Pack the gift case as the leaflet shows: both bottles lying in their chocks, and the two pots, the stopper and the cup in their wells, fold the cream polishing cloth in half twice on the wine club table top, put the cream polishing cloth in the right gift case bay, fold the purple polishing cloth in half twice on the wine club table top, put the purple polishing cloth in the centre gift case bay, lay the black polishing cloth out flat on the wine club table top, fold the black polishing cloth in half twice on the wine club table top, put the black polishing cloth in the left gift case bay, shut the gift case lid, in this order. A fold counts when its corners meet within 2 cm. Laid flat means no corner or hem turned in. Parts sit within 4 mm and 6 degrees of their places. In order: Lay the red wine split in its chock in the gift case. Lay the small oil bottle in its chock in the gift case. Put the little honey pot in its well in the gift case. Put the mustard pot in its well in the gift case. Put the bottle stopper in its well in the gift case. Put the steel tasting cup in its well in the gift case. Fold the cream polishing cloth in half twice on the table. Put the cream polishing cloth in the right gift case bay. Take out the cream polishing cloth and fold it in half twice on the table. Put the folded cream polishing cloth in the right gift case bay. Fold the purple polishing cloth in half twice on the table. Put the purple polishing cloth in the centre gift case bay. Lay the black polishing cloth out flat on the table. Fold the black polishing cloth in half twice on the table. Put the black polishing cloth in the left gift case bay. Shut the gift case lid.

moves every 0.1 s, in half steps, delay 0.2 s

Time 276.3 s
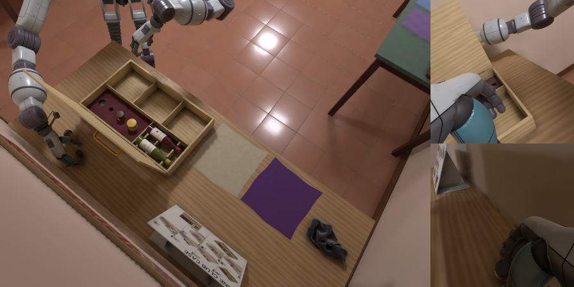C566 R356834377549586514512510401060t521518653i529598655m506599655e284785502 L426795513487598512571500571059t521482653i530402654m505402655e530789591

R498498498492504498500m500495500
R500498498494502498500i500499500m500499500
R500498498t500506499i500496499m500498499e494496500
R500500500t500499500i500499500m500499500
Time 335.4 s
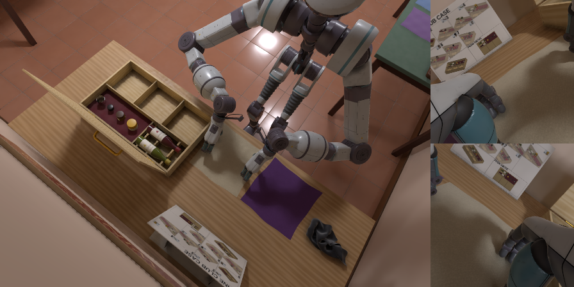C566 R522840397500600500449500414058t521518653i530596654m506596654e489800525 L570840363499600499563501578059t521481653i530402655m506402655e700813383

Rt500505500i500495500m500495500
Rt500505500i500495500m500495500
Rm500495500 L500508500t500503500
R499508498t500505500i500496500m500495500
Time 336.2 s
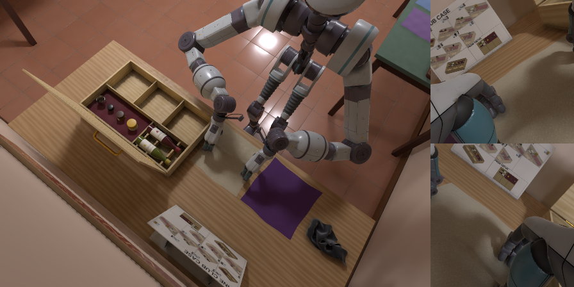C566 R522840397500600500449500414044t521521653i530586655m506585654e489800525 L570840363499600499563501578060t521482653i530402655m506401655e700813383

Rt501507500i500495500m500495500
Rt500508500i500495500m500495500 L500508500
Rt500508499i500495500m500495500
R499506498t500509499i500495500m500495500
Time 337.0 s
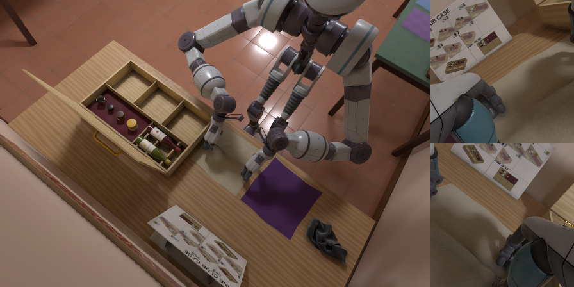C566 R522840397500600500449500414021t521533653i530574655m506572654e489801525 L570840363499600499563501578061t521483653i530402655m506402654e700813383

R500508500t500505500i500494500m500495500 L500508500
Rt500506500i500494500m500495500
Rt500507500i500493500m500495500 L500506500m500499500
R497506500t501507500i500494499m500495500 Lt500501500
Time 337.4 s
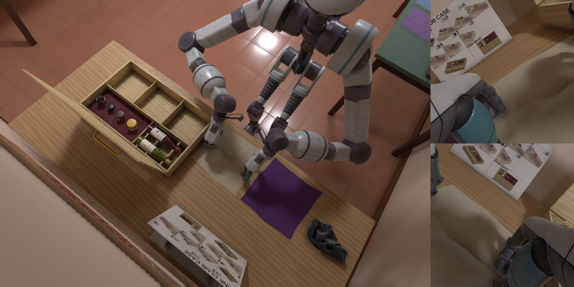C566 R522840397500600499449499414010t521537653i530568655m506566655e489801526 L570840363499600500563501578060t521483654i530402655m506402654e700813383

Rt501509500m500497500
Rt500509499 L499508498
Rt500510499
Rt500510499 Lt501500500
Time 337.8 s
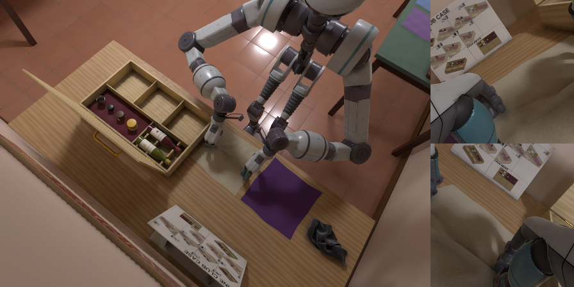C566 R522840397500600500449500414000t521541654i530561654m506561655e489800526 L570840363500600500563500578060t521482654i530402655m506402654e700813383

Rt501513496i500494498m500497498 L502506499
Rt502526491i499486494m501492496 Lt501500499
R499506498t505537483i498478489m501488493
Rt505538482i498476488 L499508498
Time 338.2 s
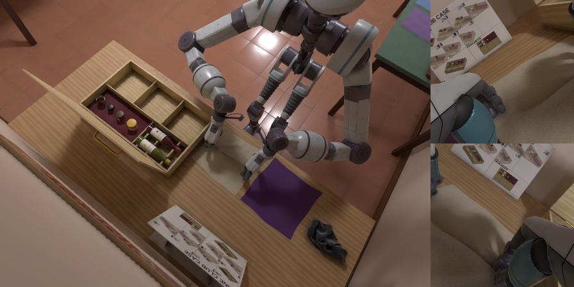C566 R522840397500600500449500414000t521546655i530560654m506561655e489800526 L570840363500600500563500578060t521482654i530402655m506402654e700813383

hold
R499506498 L500506500
hold
hold
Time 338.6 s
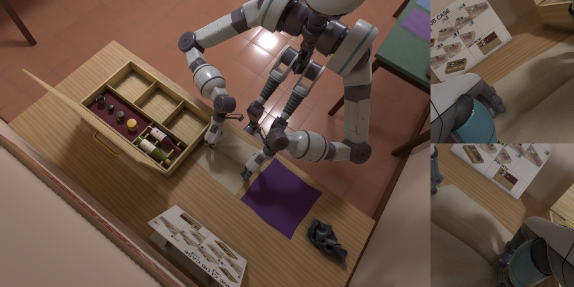C566 R522840397500600499449499414000t519553652i530560654m505554651e489801526 L570840363499600499563501578061t521483653i530402655m506402654e700813384

Lt501499501
L499508498
R499508498
hold
L500506500
R499506498
L499508498
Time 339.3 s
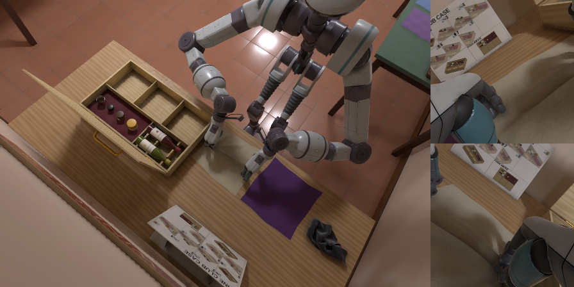C566 R522840397500600499449500414000t519553652i530560654m505554651e489801526 L570840363500600500563501578060t521482653i530402655m506401654e700813383

hold
L499506498
hold
Lm499500501
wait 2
R499508498 L500508500
Lt500499500
hold
R499506498
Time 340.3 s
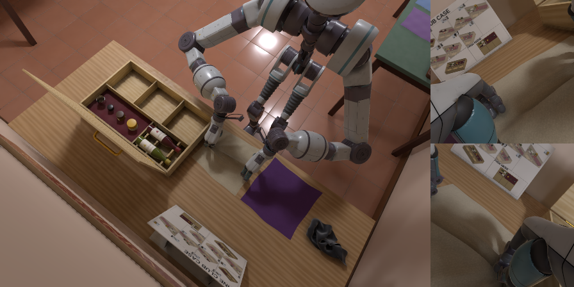C566 R522840397500600499449499414000t519553652i530560654m505554651e489801525 L570840363499600499563501578060t521482653i530402655m505402655e700813384

hold
L499506498m501500499
hold
hold
Lt501500500
hold
hold
L499508498
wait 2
L500506500
hold
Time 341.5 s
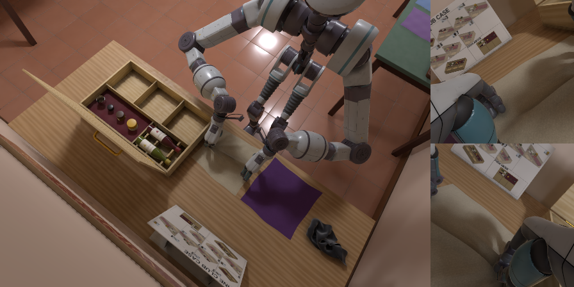C566 R522840397500600500449500414000t519553652i530560654m505554651e489801525 L570840363499600500563501578060t521482653i530402655m506402654e700813383

hold
L499508498
hold
Li500500499
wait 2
L499506498t501502500i500497500m500498500
Lt501503500i500497501m500497501
Lm500497501
L500506500t501503500m500497500
Lt500498500i500502500m500501500
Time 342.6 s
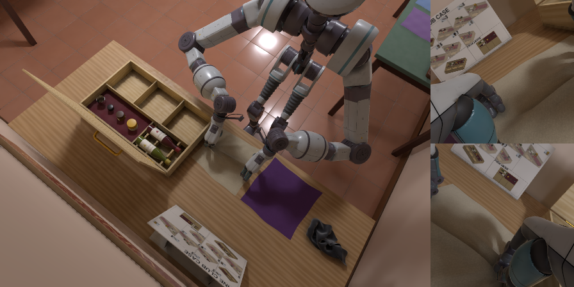C566 R522840397500600500449500414000t519553652i530560654m505554651e489801525 L570840363500600500563500578063t521483653i530400654m506401654e700813383

Lt500495500i500505500m500505500
Lm500505500
Lt500495500i500505500m500505500
Li500505500m500505500
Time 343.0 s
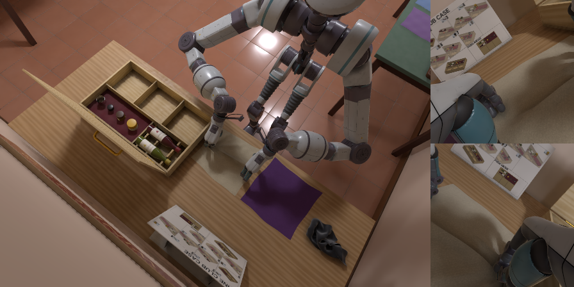C566 R522840397500600500449500414000t519553652i530560654m505554651e489801525 L570840363499600500563501578062t521483653i530401655m506401654e700813384

Lt500496500i500505500
Lt500496500i500506500m500505500
Lt500496500i500506500m500505500
Lt500495500i500506500
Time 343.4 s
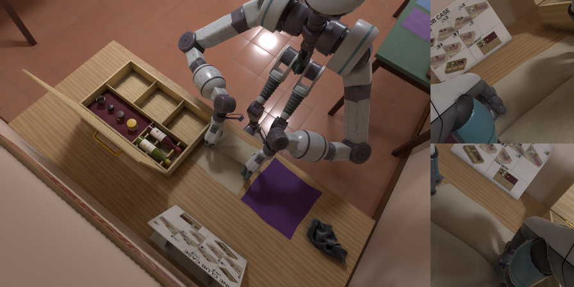C566 R522840397500600500449500414000t519553652i530560654m505554651e489801525 L570840363499600500563501578053t521480653i530406655m506408654e700813384

Li500506500m500504500
Lt500495500i500506500m500504500
Lt500495500i500506500m500504500
Lt500495500i500506500m500504500
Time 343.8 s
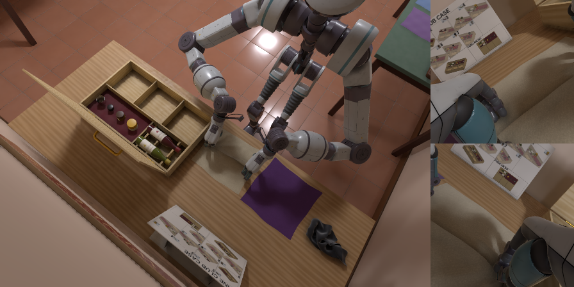C566 R522840397500600500449500414000t519553652i530560654m505554651e489801525 L570840363499600500563501578045t521478653i530413655m506413654e700813384

Lt500495500i500507500m500504500
Lt500494500i500507499m500504500
Lt500494500i500507499m500504500
Lt500494500i500506500m500504500
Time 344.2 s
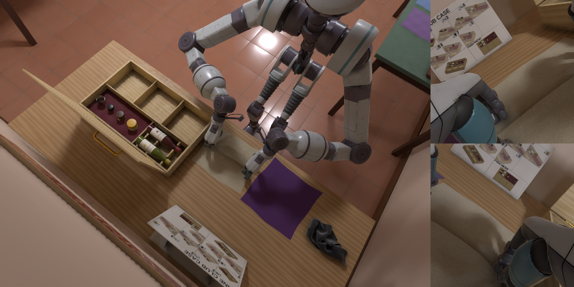C566 R522840397500600499449500414000t519553652i530560654m505554651e489801525 L570840363499600500563501578035t521474653i530419655m506418654e700813384

Lt500493500i500504500m500504500
Rt507533484 Lt501493500i500504500m500504500
Lt501493500i500506500m500504500
Lt501492499m500504500
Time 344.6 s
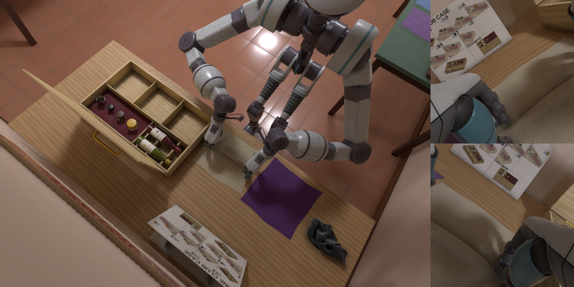C566 R522840397500600499449499414000t519553652i530560654m505554651e489801525 L570840363499600500563500578025t521470654i530427655m506423654e700813384

Lt500492499i500505500m500505500
Lt500492499i500506499m500505500
Lt500494500i500506500m500505500
Lt500495500i500505500m500505500
